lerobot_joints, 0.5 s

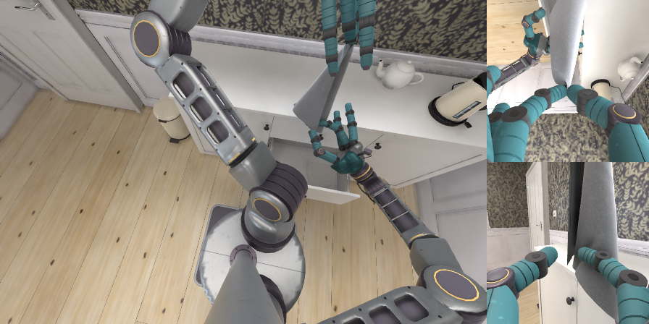R joints -23 96 30 76 50 74 -49, 195 559 1004, -82 52 24, 54 84 0, 34, tips 0 -33 232, 37 164 206, 0 29 235, -37 161 209. L joints -23 -59 -26 100 -40 98 -116, 149 639 1377, 50 -4 -87, 7 100 0, 0, tips 0 13 232, 37 -124 232, 0 -14 236, -37 -124 232. Torso joints 64. Camera -39 62 1740, -7 36 -93, 98 19 0
{"right_j1.pos": -23.3, "right_j2.pos": 95.8, "right_j3.pos": 29.6, "right_j4.pos": 75.6, "right_j5.pos": 50.1, "right_j6.pos": 73.9, "right_j7.pos": -49.4, "right_grip.pos": 17, "right_thumb_x.pos": 0.0, "right_thumb_y.pos": -32.9, "right_thumb_z.pos": 231.9, "right_index_x.pos": 36.8, "right_index_y.pos": 164.1, "right_index_z.pos": 206.5, "right_middle_x.pos": 0.0, "right_middle_y.pos": 29.5, "right_middle_z.pos": 234.6, "right_ring_x.pos": -36.8, "right_ring_y.pos": 161.2, "right_ring_z.pos": 209.4, "left_j1.pos": -23.5, "left_j2.pos": -59.0, "left_j3.pos": -26.2, "left_j4.pos": 100.4, "left_j5.pos": -39.5, "left_j6.pos": 98.1, "left_j7.pos": -115.7, "left_grip.pos": 0, "left_thumb_x.pos": 0.0, "left_thumb_y.pos": 13.0, "left_thumb_z.pos": 232.3, "left_index_x.pos": 36.8, "left_index_y.pos": -124.0, "left_index_z.pos": 231.9, "left_middle_x.pos": 0.0, "left_middle_y.pos": -13.7, "left_middle_z.pos": 236.2, "left_ring_x.pos": -36.8, "left_ring_y.pos": -124.0, "left_ring_z.pos": 231.9, "t1.pos": 63.7}

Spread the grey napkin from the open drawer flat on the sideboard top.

{"right_j1.pos": -23.5, "right_j2.pos": 95.9, "right_j3.pos": 29.7, "right_j4.pos": 75.7, "right_j5.pos": 50.2, "right_j6.pos": 73.7, "right_j7.pos": -49.4, "right_grip.pos": 8, "right_thumb_x.pos": 0.0, "right_thumb_y.pos": -23.6, "right_thumb_z.pos": 231.9, "right_index_x.pos": 36.9, "right_index_y.pos": 164.9, "right_index_z.pos": 205.5, "right_middle_x.pos": 0.0, "right_middle_y.pos": 19.9, "right_middle_z.pos": 234.6, "right_ring_x.pos": -36.9, "right_ring_y.pos": 163.7, "right_ring_z.pos": 206.5, "left_j1.pos": -23.5, "left_j2.pos": -59.0, "left_j3.pos": -26.2, "left_j4.pos": 100.4, "left_j5.pos": -39.5, "left_j6.pos": 98.1, "left_j7.pos": -115.7, "left_grip.pos": 0, "left_thumb_x.pos": 0.0, "left_thumb_y.pos": 0.1, "left_thumb_z.pos": 226.9, "left_index_x.pos": 36.9, "left_index_y.pos": -124.0, "left_index_z.pos": 231.8, "left_middle_x.pos": 0.0, "left_middle_y.pos": 7.5, "left_middle_z.pos": 227.0, "left_ring_x.pos": -36.9, "left_ring_y.pos": -124.0, "left_ring_z.pos": 231.8, "t1.pos": 63.7}
